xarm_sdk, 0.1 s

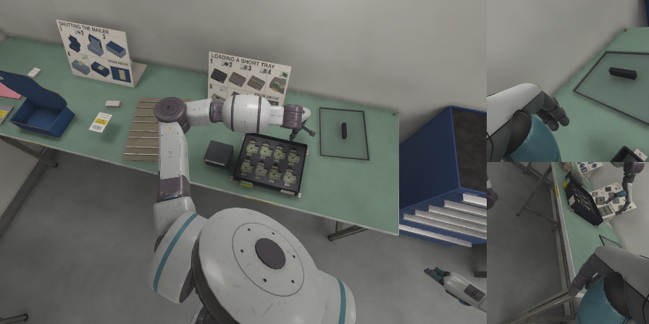R 372 -651 118, 21 -8 -98, 36 93 0, 43, tips 22 14 154, 21 101 155, 8 55 93. L 755 61 158, 0 1 -100, -99 10 0, 96, tips 22 -1 153, 30 -115 155, 6 -119 155. Base. Camera 110 24 1112, 36 19 -91, 43 -90 -1
right.set_servo_cartesian([371.9, -651.0, 118.3, 179.9, 12.7, 158.8])
right.set_gripper_position(308)
right.move_thumb(21.7, 14.4, 153.6)
right.move_index(21.4, 101.3, 154.8)
right.move_middle(8.4, 54.5, 93.0)
left.set_servo_cartesian([754.8, 60.7, 157.6, 179.8, 0.7, -95.9])
left.set_gripper_position(683)
left.move_thumb(21.5, -1.2, 153.1)
left.move_index(29.5, -115.2, 154.8)
left.move_middle(5.8, -119.2, 154.7)
base.move(0.0, 0.0, 0.0)

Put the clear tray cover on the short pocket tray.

right.set_servo_cartesian([372.0, -651.2, 118.2, 179.8, 12.7, 158.8])
right.set_gripper_position(307)
right.move_thumb(21.5, 14.1, 153.5)
right.move_index(21.4, 101.5, 154.8)
right.move_middle(8.4, 54.5, 93.1)
left.set_servo_cartesian([787.4, 21.2, 150.6, 179.9, 0.3, -107.4])
left.set_gripper_position(548)
left.move_thumb(21.5, -12.2, 153.2)
left.move_index(29.5, -105.2, 154.8)
left.move_middle(5.8, -108.2, 154.7)
base.move(-0.1, 0.2, 0.0)
